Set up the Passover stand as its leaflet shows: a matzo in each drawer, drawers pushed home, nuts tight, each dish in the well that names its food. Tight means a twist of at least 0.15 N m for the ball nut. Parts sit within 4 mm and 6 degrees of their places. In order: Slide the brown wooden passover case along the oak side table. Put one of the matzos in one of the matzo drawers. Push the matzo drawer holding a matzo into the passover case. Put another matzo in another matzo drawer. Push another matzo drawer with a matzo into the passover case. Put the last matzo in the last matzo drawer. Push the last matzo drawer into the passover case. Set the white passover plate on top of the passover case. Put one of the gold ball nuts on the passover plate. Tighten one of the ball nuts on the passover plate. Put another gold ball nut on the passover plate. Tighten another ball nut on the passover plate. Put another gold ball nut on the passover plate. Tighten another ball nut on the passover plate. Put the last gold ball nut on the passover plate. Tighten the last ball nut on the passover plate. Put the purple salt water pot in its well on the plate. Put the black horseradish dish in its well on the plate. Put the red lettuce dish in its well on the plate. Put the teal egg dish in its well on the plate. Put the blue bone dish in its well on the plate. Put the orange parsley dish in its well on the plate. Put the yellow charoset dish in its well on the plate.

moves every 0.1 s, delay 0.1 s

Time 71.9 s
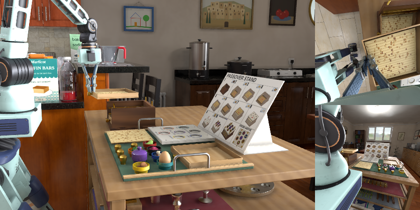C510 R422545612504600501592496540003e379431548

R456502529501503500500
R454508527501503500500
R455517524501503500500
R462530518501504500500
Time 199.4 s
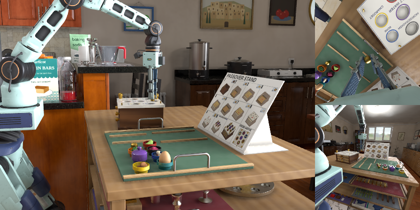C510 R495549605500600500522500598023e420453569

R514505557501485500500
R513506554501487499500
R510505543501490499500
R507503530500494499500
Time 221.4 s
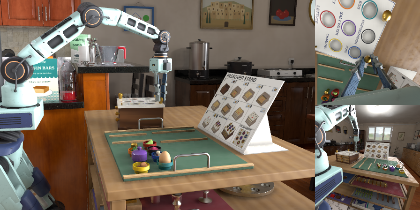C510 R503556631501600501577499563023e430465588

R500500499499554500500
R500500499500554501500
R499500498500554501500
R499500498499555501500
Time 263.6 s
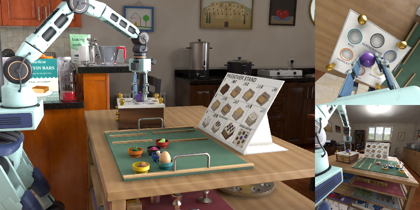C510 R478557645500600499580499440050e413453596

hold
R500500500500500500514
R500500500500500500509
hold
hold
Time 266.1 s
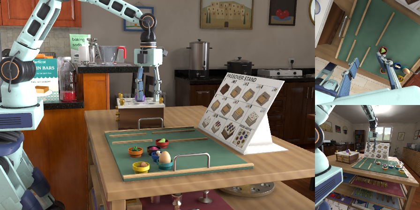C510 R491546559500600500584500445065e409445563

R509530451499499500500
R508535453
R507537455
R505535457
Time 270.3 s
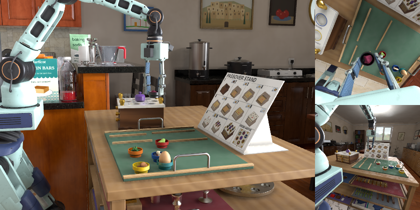C510 R496539572500600499583499444049e412447567

R499493552500501500500
R501496552500501500500
R501498552
R500500554501501500500
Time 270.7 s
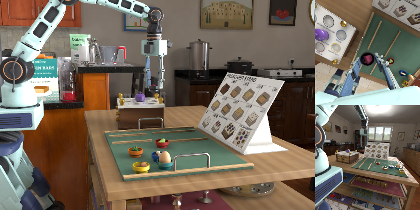C510 R496536598500600499582499443049e413447577

R499503555
R499506554
R499508553500501500500
R499513551
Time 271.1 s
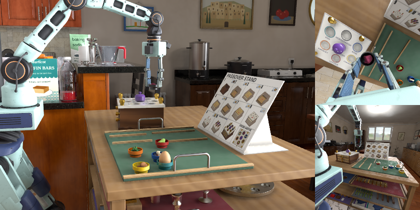C510 R495538618500600499581499442049e415451584

R500518550
R501523546501501499500
R500526541
R500523531
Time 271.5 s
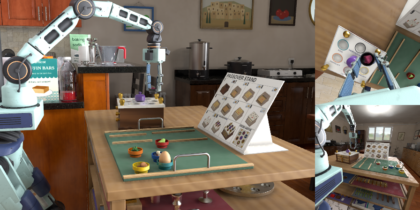C510 R495546640500600499580499440049e420458595

R500518520
R500510510
hold
hold
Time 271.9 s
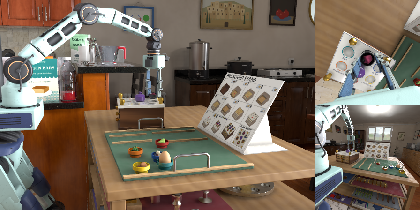C510 R495553647501600499580499440049e423463601

hold
hold
hold
R500505500
R500510500
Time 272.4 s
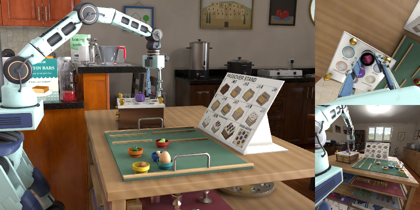C510 R495553647501600499580499440049e423463601

R500511500
R500509500
R500505499
hold
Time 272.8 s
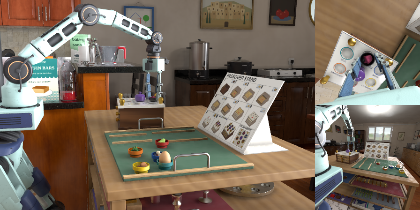C510 R495557647501600499580499440049e424464601

R500500500
hold
R500500500500500500515
R500500500500500500509
hold
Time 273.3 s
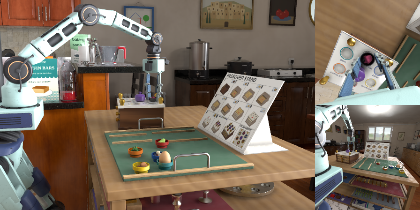C510 R495557647501600500580499440054e424464601

hold
R500498500
R500488500
R500477498500501500500
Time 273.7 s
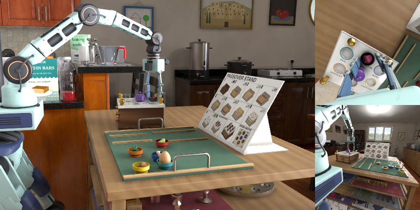C510 R495555647501600499580499440059e423464601

R501470487500503500500
R503469474500506500504
R503480458500508501500
R504493447500508501500
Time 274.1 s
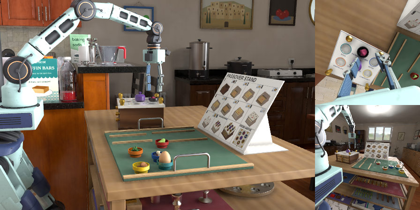C510 R496544639501600500576499436060e421460597

R504501441500508500500
R504501441500508500500
R503500441500508500500
R503500442500507501500
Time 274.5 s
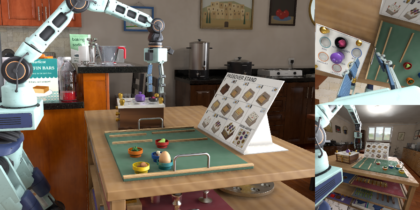C510 R498544611501600500567499426063e417452583

R504502442499507501503
R505503441499508500503
R506507442499508500497
R506512443500507500500
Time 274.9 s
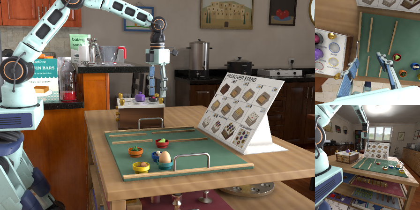C510 R499545589501600500559499419066e416450576

R507519444500506500500
R506524445499505500500
R505530449499504500500
R503535452500504500500
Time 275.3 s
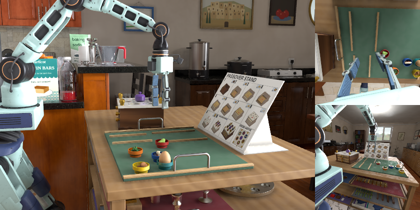C510 R502554565500600499552499415062e420453568

R503537455500504500500
R504536460499503499500
R503528470499502499500
R501518479
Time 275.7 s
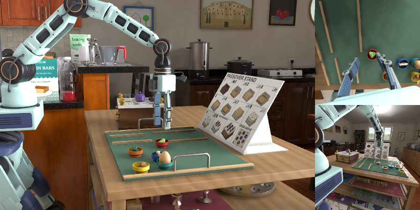C510 R504571545500600499548500412062e427461558

R500508489
hold
R500500500
hold
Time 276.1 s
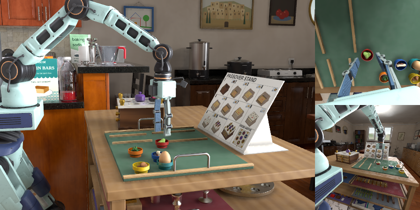C510 R504573542500600499547499412062e428462557

hold
hold
R499511501
R499521501
R499524501
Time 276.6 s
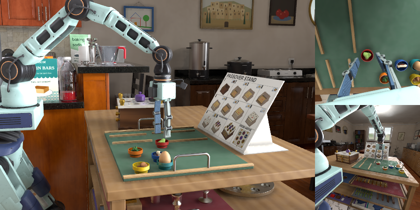C510 R504576542500600499547499412062e428463557

R500520500
R500513500
hold
hold
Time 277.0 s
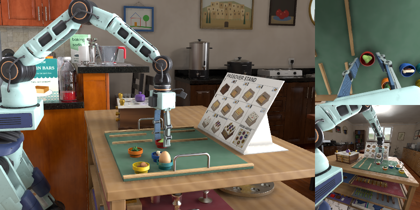C510 R504583542500600499547499412062e431466556

R499499500500501500478
hold
R500500500
hold
hold
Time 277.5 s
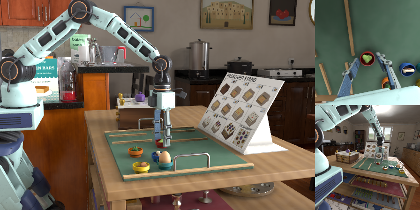C510 R504583542500600499547499411062e431466556

hold
hold
hold
hold
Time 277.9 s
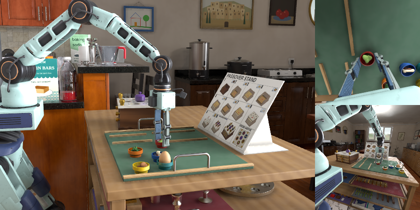C510 R504583542500600499547499411049e431466556

hold
R499489502
R496477507
R491468522
R487466535
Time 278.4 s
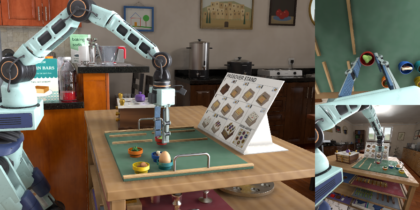C510 R503577544501600499546499411049e427461559

R484464541500501501500
R483466541
R483468542501501501500
R482470544
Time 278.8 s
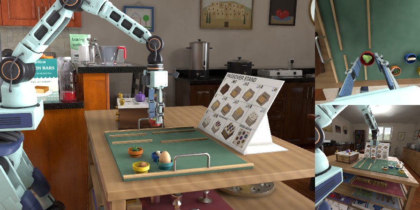C510 R496562562501600499545499411049e416450567

R481474546500502500500
R480479548
R479485550500501501500
R478490552
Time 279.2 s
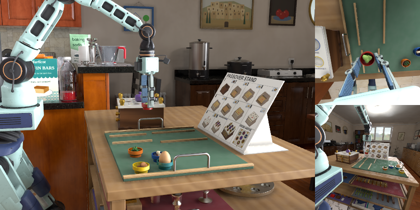C510 R488552579501600499544498410049e409444573

R478495551501501501500
R477499551501502500500
R478500551
R479499553500501500500
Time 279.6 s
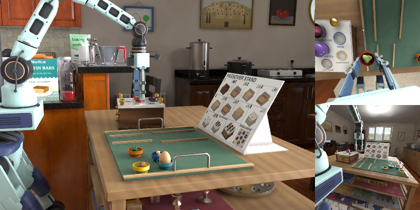C510 R478549602500600499542499409049e402441580

R480501551
R479503550
R480505550501501500500
R481506549
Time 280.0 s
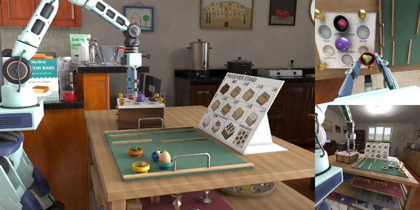C510 R467550627501600499541499409049e399441589

R484506539
R488505528
R494503514
hold
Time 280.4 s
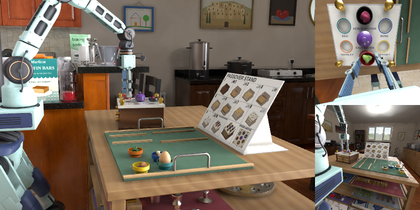C510 R461552641501600499540499408049e399443594

hold
hold
R499505500
R498509500
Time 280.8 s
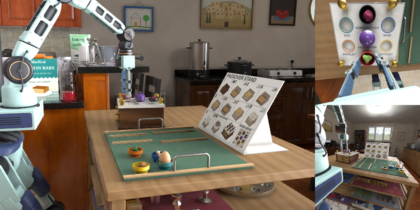C510 R461553642501600499540499408049e399443594

R499511500
R499509500500501500500
R499505500
hold
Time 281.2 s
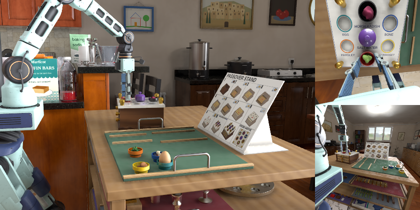C510 R461557642500600499540499408049e400444595

R500500500
hold
R500500500500500500515
R500500500500500500510
hold
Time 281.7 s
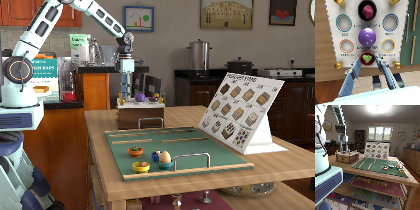C510 R460557642501600499539499408052e401444595

hold
R500498500
R500488500
R500477498500501500500
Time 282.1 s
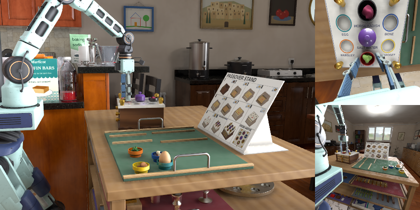C510 R460557642501600499539499408059e400444595

R503470487500505500500
R507471474500509500500
R512483459500511501500
R514496449500511501500
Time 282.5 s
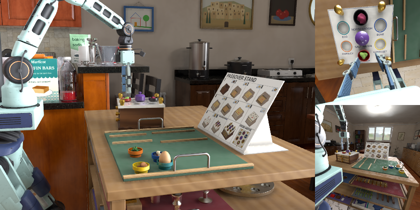C510 R463545634501600500531499405059e395440588

R515501445500511500500
R515500444499511500500
R515499444499512500500
R516500442499512500500
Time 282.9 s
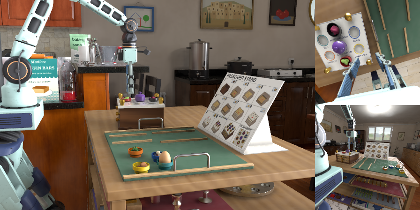C510 R468544614500600500516500401059e394438583

R517499442500512500500
R517499443500512500505
R517500444499511500500
R516501444499511500500
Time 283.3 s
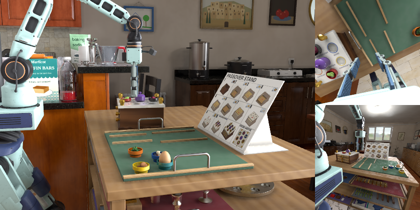C510 R476544589500600500498500400062e397438577

R516501445499512500497
R516501444499512500500
R515501445500511500500
R514501444500511500500
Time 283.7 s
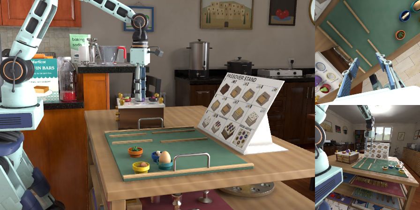C510 R483544564499600499481499402061e403441571

R514503443499511499500
R515505445499510499500
R516509443499509500500
R517514444500508500500
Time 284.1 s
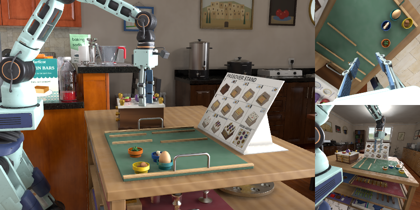C510 R490546540499600499465499406061e411446564

R516519445500507499500
R514521447499506499500
R513523448499505499500
R513525451499505499500
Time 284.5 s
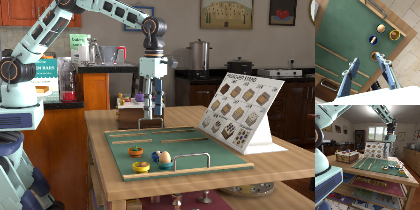C510 R497554513499600500454499411061e425460550

R513525451499505499500
R514524453500504499500
R512518463500503499500
R508512474499502499500
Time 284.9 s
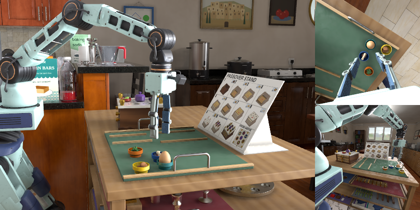C510 R502564494499600500449499414061e431473540

R504505488
R502501497
hold
R500500500
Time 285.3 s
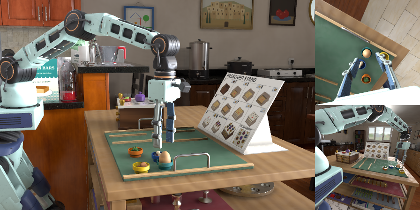C510 R505567487499600500447499415061e433480535

R500502500
R502508501
R503517501
R503527500
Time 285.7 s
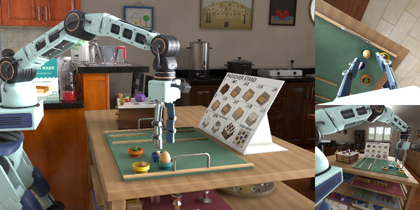C510 R505568487499600499447499415061e433480535

R501532500
R500528500
R499520500
R500510500
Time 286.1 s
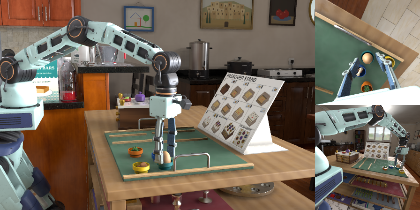C510 R506581488499600499447499415061e436486534

R500503500
hold
R500499500500501500479
hold
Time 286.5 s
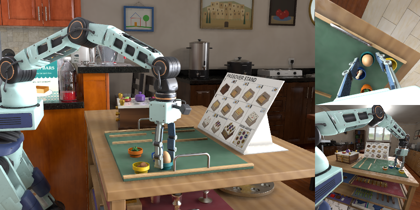C510 R505583488499600499447499415061e436486534

R500500500500500500500
hold
hold
hold
